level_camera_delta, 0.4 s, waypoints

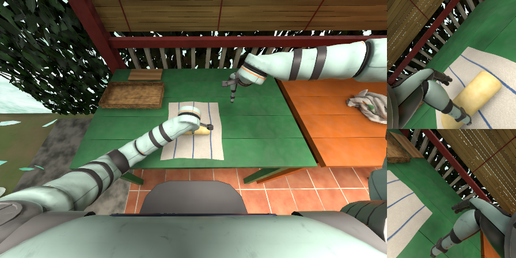R 161 403 426, 0 100 0, 0 0 100, 81, tips 13 -10 103, 18 89 104, 3 89 105. L -2 525 343, 0 100 0, -1 0 -100, 79, tips 13 7 104, 18 -85 106, 4 -85 106. Base. Head 0 55. Camera 607, 0 86 51, 100 0 0

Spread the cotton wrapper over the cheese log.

R499505491500493500494t500508501i500492501m500492500 L493495494500508500489t500492500i499506500m499507500 B500500500 E500500
